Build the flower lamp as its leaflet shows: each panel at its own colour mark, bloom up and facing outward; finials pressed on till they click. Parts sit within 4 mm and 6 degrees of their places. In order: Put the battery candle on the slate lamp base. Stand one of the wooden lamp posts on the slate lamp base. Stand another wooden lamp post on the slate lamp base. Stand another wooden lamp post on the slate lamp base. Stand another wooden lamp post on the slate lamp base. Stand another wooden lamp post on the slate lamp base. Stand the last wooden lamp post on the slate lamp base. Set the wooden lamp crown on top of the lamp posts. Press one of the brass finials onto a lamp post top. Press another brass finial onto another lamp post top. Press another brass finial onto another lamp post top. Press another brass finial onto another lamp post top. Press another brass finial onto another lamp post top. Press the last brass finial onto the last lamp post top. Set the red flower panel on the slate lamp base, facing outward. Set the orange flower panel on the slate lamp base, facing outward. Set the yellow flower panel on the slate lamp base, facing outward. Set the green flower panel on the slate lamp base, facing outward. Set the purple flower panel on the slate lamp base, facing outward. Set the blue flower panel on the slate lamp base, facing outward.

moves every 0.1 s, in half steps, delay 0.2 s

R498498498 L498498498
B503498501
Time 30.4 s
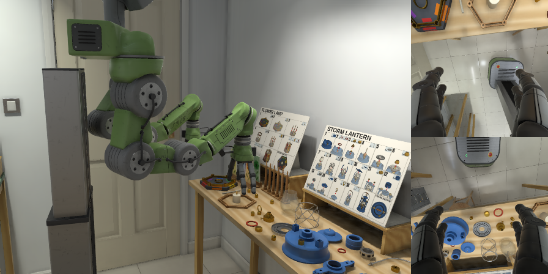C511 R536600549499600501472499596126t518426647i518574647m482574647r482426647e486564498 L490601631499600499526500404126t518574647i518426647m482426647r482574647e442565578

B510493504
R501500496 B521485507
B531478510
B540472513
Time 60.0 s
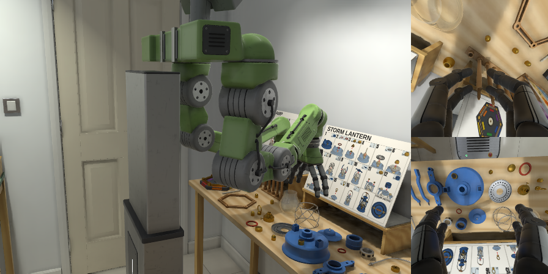C511 R596600545499600501460499592126t518426647i518574647m482574647r482426647e553564487 L595621643513596523414499551024t518520647i518480646m482480647r482520646e528574580

hold
hold
L500498498
hold
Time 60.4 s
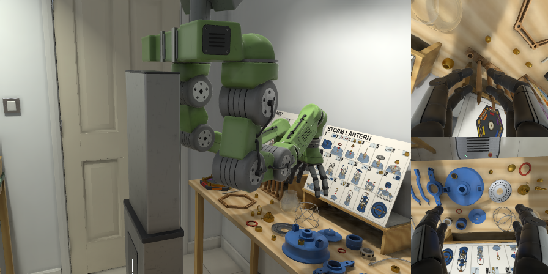C511 R596600545499600501460499592126t518426647i518574647m482574647r482426647e553564487 L595622643513596523414499551024t518520647i518480646m482480647r482520646e528574580

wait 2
Lt500496500i500503500m500505499r500497500
Lt500495500i500504500m500506499r500496500
Lt500495500i500504500m500506500r500496500
Lt500495500i500505500m500505500r500496500
Lt500495500i500505500m500505500r500496500
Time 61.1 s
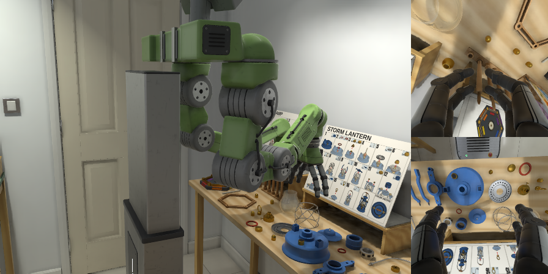C511 R596600545499600501460499592126t518426647i518574647m482574647r482426647e553564487 L595622643513596523414499551016t518515647i518483646m482485646r482517646e528574580

Lt500495500i500505500m500505500r500496500
Lt500495500i500505500m500505500r500496500
Lt500495500i500505500m500500499r500501500
Lt500495500i500505500m500500499r500501500
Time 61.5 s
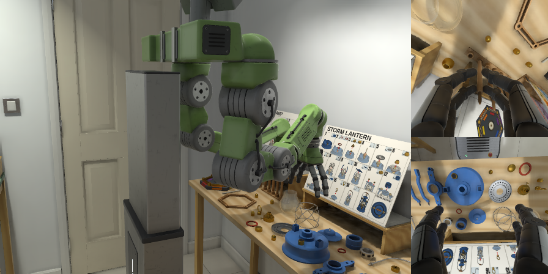C511 R596600545499600501460499592126t518426647i518574647m482574647r482426647e553564487 L595622643513596523414499551004t518509647i518489647m482489647r482514647e528574580

Li500505500
Lt500498499i500503499m500504499r500496499
Lt500495497i500508496m500509497r500490497
Lt500491495i500513493m500515494r500484494
Lt500489495i500515492m500517493r500483493
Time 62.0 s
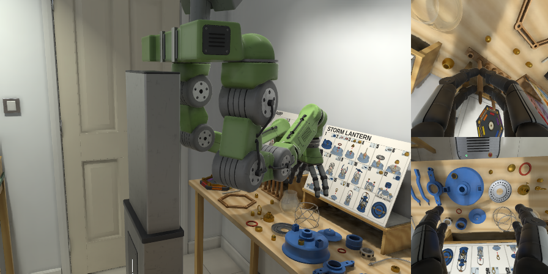C511 R596600545499600501460499592126t518426647i518574647m482574647r482426647e553564487 L595622643513596523414499551000t518506647i518493647m482489646r482514647e528574580

Lt500490495r500484493
Lm500516493
Le502488500
L497484496
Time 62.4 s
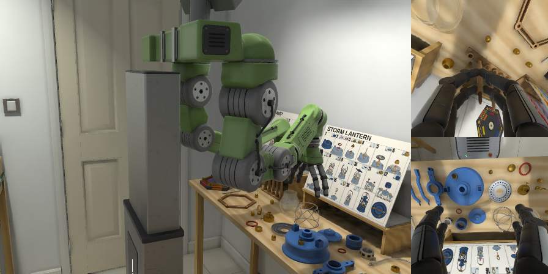C511 R596600545499600501460499592126t518426647i518574647m482574647r482426647e553564487 L595622643513596523414499551000t518505646i518494646m482491646r482513646e528574580

L497464496
L493458497
L486460500502498502500
L465472508500494502500
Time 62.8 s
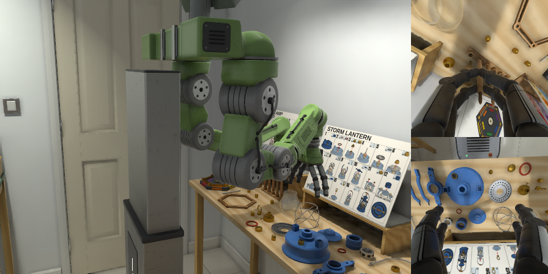C511 R596601545499600501460499591126t518426647i518574647m482574647r482426647e552564487 L595618642513596523414499551000t518505646i518494646m482491646r482513646e528571580

L444484518500488500500
L427492537500484500500
L421490560500482500500
L420490579500482500500
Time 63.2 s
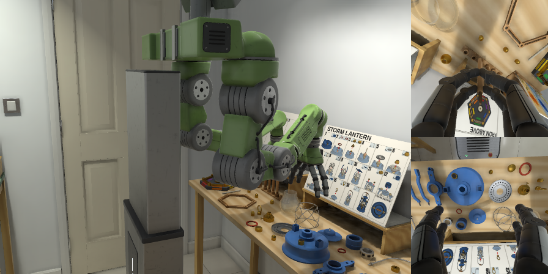C511 R596601545499600501460499591126t518426647i518574647m482574647r482426647e552563487 L586613645511596524411499546000t518505646i518494646m482491646r482513646e523572580

L423492584500484502500
L425494584500484502500
L427492582500484500500
L427490582502484500500
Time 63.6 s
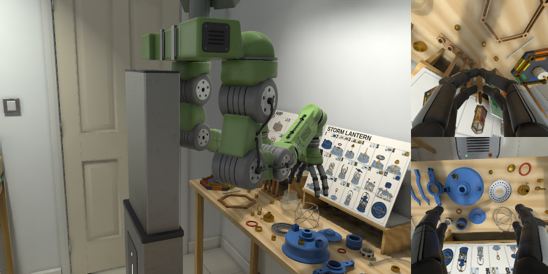C511 R596600545499600501460499592126t518426647i518574647m482574647r482426647e552564487 L569612662508596525406499534000t518505646i518494646m482491646r482513646e519569588

L425490584502484502500
L427490580502484502500
L429492569502482500500
L442502551502486500500
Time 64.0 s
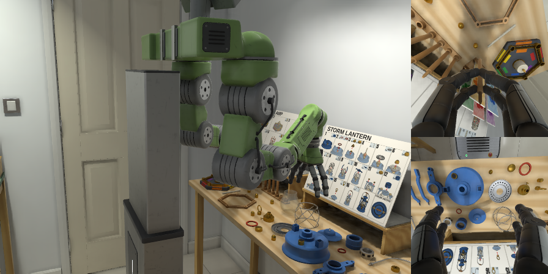C511 R596600545499600501460499592126t518426647i518574647m482574647r482426647e552564487 L554611681505597526403499523000t518505646i518494646m482491646r482513646e516565598

L464514527502492500500
L485516509502496502500
hold
L499498496
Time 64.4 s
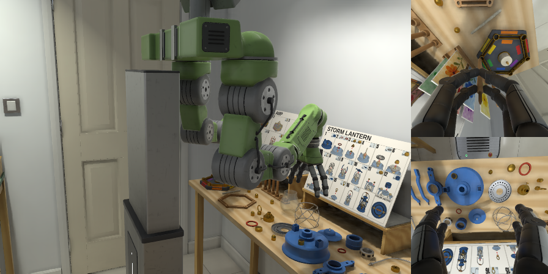C511 R596600545499600501460499592126t518426647i518574647m482574647r482426647e552564487 L543613690503597526401499515000t518505646i518494646m482491646r482513646e514564603

hold
hold
hold
L498498498
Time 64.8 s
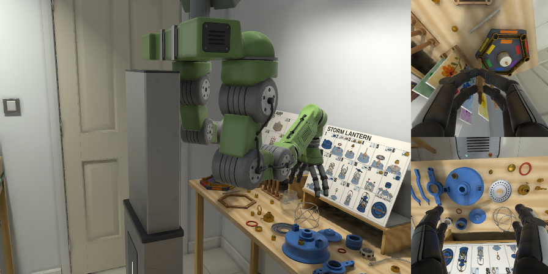C511 R596600545499600501460499592126t518426647i518574647m482574647r482426647e552564487 L543613690502596527401498514000t518505646i518494646m482491646r482513646e514564603

L496498499
L496500499
L497504496
L497506496
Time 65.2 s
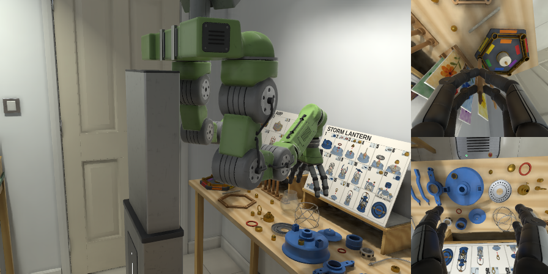C511 R596600545499600501460499591126t518426647i518574647m482574647r482426647e552564487 L543613691502596527401498514000t518505646i518494646m482491646r482513646e513564603

L498506498
L498506498
L500508498
L499508496
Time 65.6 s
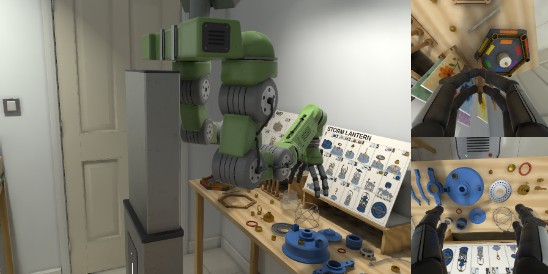C511 R596600545499600501460499592126t518426647i518574647m482574647r482426647e552564487 L543615691502596527401498514000t518505646i518494646m482491646r482513646e513565603

L499506496
L499508496
L500508498
L499506496
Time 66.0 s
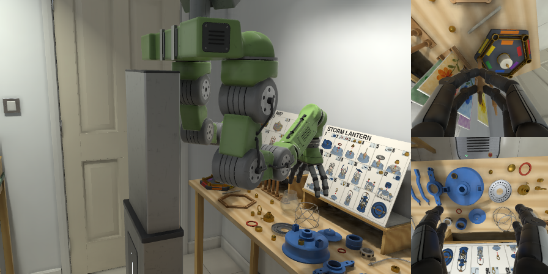C511 R596600545499600501460499592126t518426647i518574647m482574647r482426647e552564487 L543617690502596527401498514000t518505646i518494646m482491646r482513646e513566602

L497506496
L497504496
hold
hold
